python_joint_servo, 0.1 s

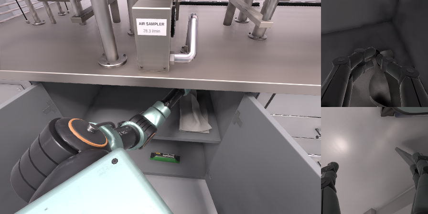R joints -13 0 127 0 -113 -90, 328 -237 348, 0 0 -100, 0 100 0, 126, tips 0 -75 146, 12 74 147, -12 74 147. L joints 35 23 71 4 -61 111, 724 496 482, 66 34 -67, 46 -89 0, 0, tips 0 10 146, 12 -6 147, -12 -5 146. Torso joints 255. Head 50 44. Camera 105 63 1021, 46 55 -70, 76 -64 0
right.servo_j([-0.232, -0.001, 2.210, -0.001, -1.978, -1.571])
right.gripper.move(0.126)
right.move_thumb(0.000, -0.075, 0.146)
right.move_index(0.012, 0.074, 0.147)
right.move_middle(-0.012, 0.074, 0.147)
left.servo_j([0.603, 0.405, 1.233, 0.062, -1.068, 1.941])
left.gripper.move(0.000)
left.move_thumb(0.000, 0.010, 0.146)
left.move_index(0.012, -0.006, 0.147)
left.move_middle(-0.012, -0.005, 0.146)
torso.move(0.255)
head.move(0.870, 0.769)

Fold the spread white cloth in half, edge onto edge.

left.servo_j([0.639, 0.392, 1.139, 0.067, -1.016, 1.904])
left.move_thumb(0.000, -0.013, 0.133)
left.move_index(0.012, 0.012, 0.137)
left.move_middle(-0.012, 0.012, 0.138)
